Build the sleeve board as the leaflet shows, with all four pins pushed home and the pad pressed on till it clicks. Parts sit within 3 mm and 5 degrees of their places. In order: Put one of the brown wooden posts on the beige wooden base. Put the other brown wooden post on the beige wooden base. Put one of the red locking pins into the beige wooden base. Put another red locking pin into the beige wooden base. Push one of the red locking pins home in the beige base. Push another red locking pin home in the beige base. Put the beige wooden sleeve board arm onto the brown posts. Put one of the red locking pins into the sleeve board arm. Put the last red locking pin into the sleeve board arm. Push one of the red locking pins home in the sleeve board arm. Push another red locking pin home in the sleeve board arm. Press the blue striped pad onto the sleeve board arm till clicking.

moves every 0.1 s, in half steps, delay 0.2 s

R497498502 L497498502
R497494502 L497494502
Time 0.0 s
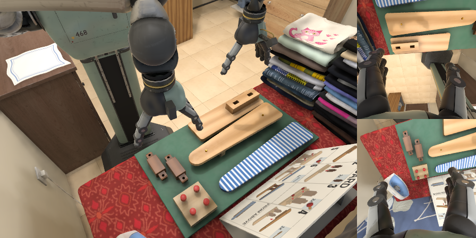C550 R486604330500600500591500541126t500425645i523574647m500574647r477574647e414526347 L546611402500600500409500459126t500576645i523426647m500426647r477426647e547516473

R496484501e504488502 L497482502e501484494
R496468501e503472501 L498468501e501468494
R497456502e504460502 L497456499e501458494
R497448502e506456506 L497446502e498454497
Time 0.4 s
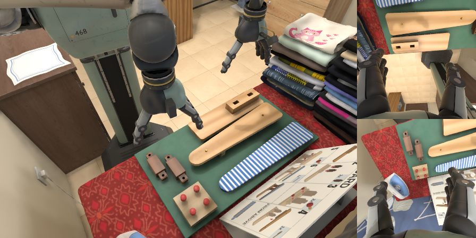C550 R486600330500600500591500541126t500425645i523574647m500574647r477574647e414523347 L546608402500600500409500459126t500576645i523426647m500426647r477426647e547513474

R497448502e506456506 L497446502e498454497
R497452502e505458504 L497452502e498456497
R497456502e507462503 L498456501e499458496
R497458502e506464501 L498458501e501460494
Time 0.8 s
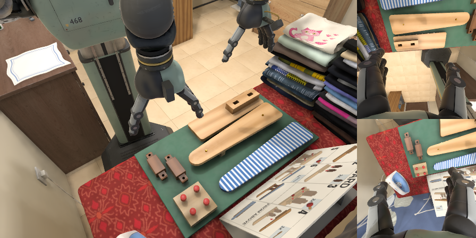C550 R486589330500600500591500541126t500425645i523574647m500574647r477574647e414513348 L546597402500600500409500459126t500576645i523426647m500426647r477426647e547503474

R497462502e506464501 L496460501e501460494
R496462501e504462502 L496460501e501460494
R496458501e504462502 L497458502e501460494
R497458502e506462501 L497458502e501460494
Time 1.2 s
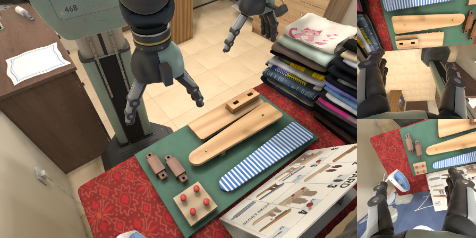C550 R486581330500600500591500541126t500425645i523574647m500574647r477574647e414504348 L546588402500600500409500459126t500576645i523426647m500426647r477426647e547494474

R497466502e504466499 L497464502e503462493
R497478502e505474497 L498478501e504470492
L498492501
hold
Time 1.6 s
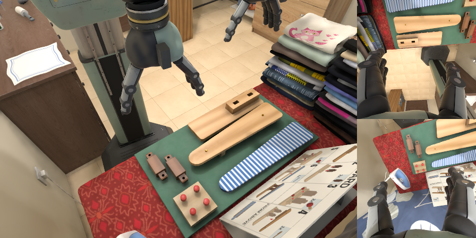C550 R486574330500600500591500541126t500425645i523574647m500574647r477574647e414496347 L546581402500600500409500459126t500576645i523426647m500426647r477426647e547486473

hold
hold
hold
R488502496t500502500i500498500m500498500r500498500
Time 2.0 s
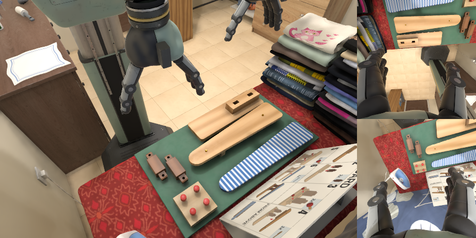C550 R486574330500600500591500541126t500425645i523574647m500574647r477574647e414496347 L547582402500600500409500459126t500576645i523426647m500426647r477426647e547486473

R477510491500498500500t500506500i500494500m500494500r500494500e484498491
R467520483t500509500i500491500m500491500r500491500e474494486
R458526477499496498500t500510500i500490500m500490500r500490500e466492484
R448532472499496498500t500510500i500490500m500490500r500490500
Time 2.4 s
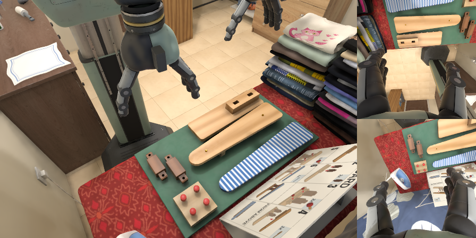C550 R483576328500600500591500542120t500430646i523567647m500567647r477567647e411495345 L547581402500600500409500459126t500576645i523426647m500426647r477426647e547486473

R442536471500494500500t500508500i500490500m500490500r500490500
R441538469502494499500t500506499i500489499m500489499r500489499
R442538467500496500500t500506499i500489499m500489499r500489499
R440538468500496500500t500506500i500489500m500489500r500489500
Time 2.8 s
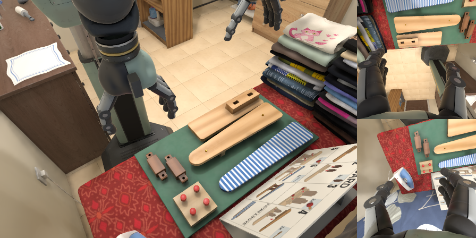C550 R472584322500600500589500545097t500440646i523555647m500555647r477555647e400497339 L546581402500600500409500459126t500576645i523426647m500426647r477426647e547486473

R439538469500494500500t500508499i500489500m500489500r500489500 L497498502
R439538469500494500500t500509499i500489500m500489500r500489500e456514481
R439538469500494500500t500510500i500489500m500489500r500489500
R440536468499494498500t500510500i500489500m500489500r500489500
